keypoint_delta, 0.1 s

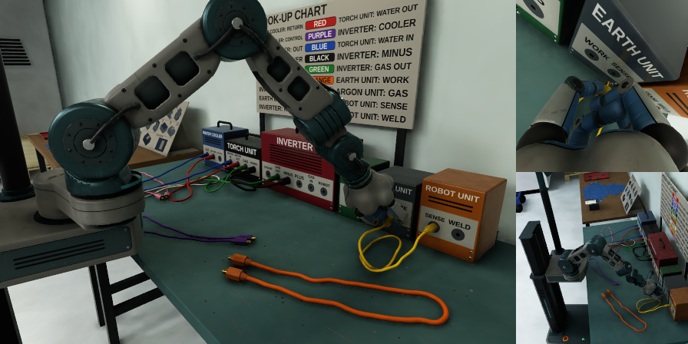R 294 331 721, 55 74 38, 56 1 -83, 11, tips 0 -8 156, -13 0 129, 0 22 159, 23 0 97. Base. Camera 391, -1 28 96, 100 2 0

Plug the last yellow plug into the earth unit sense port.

R500501502507500489494500508t500513492i500500499m500483492r501500502 B500500500
